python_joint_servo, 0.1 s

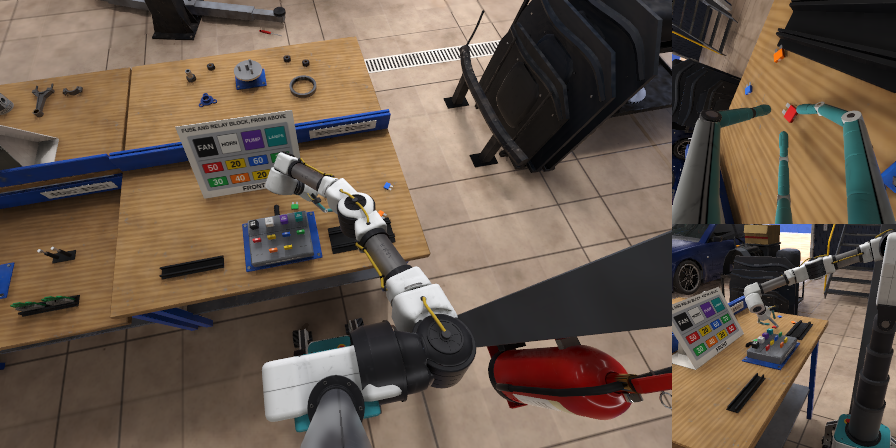R joints 70 -6 -95 29 -137 103 129, 626 -144 44, 1 -77 -64, -1 64 -77, 46, tips 0 -29 199, 25 14 199, -26 14 199. Torso joints 496. Base. Camera 37 -13 1138, 40 -7 -91, -18 -98 0
arm.servo_j([1.218, -0.101, -1.654, 0.512, -2.397, 1.798, 2.250])
arm.gripper.move(0.046)
arm.move_thumb(0.000, -0.029, 0.199)
arm.move_index(0.025, 0.014, 0.199)
arm.move_middle(-0.026, 0.014, 0.199)
torso.move(0.496)
base.move(0.000, 0.000, 0.000)

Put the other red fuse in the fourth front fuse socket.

arm.servo_j([1.215, -0.090, -1.656, 0.524, -2.397, 1.796, 2.254])
arm.move_index(0.025, 0.015, 0.199)
